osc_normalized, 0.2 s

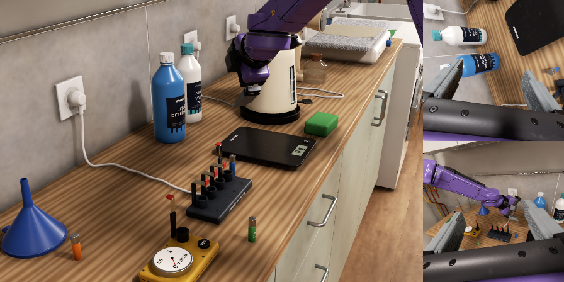R 376 92 450, 33 94 -7, 94 -33 4, 94. L 607 373 217, 76 -2 -64, -64 1 -76, 94. Camera -328 744 528, 86 -29 -41, -32 -95 -1

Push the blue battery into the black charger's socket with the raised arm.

[0.000, 0.000, 0.000, 0.000, 0.000, 0.000, -1.00, 0.057, -0.028, -0.054, -0.320, -0.019, 0.447, -1.00]
